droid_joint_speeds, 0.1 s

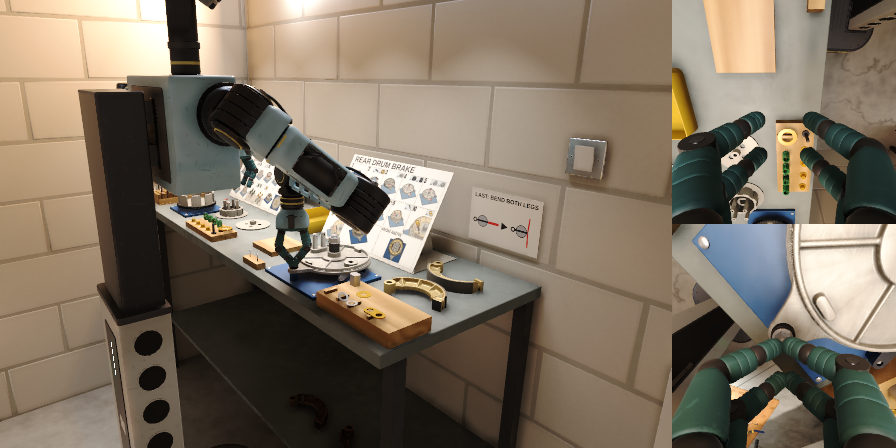R joints 48 27 -85 121 53 -100 125, 273 -47 73, -5 -8 -100, 83 -56 0, 0, tips 17 -8 128, 19 6 128, -19 6 130, -19 -4 130. L joints 82 99 -89 140 -95 85 -137, 302 335 200, 0 0 -100, -100 -3 0, 32, tips 19 24 131, 19 -24 131, -19 -24 131, -19 23 131. Torso joints 811. Base. Camera -319 -1090 527, 55 79 -29, 82 -57 0

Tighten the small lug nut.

[-0.01, 0.00, 0.00, 0.01, -0.01, -0.01, 0.01, 1.00, 0.000, 0.000, 0.000, 0.000, 0.000, 0.000, 0.000, 0.000, 0.000, 0.000, 0.000, 0.000, 0.00, 0.01, 0.00, 0.01, 0.00, 0.00, 0.00, 0.72, 0.000, 0.000, 0.000, 0.000, 0.000, 0.000, 0.000, 0.000, 0.000, 0.000, 0.000, 0.000, 0.000, 0.000, 0.000, 0.00]
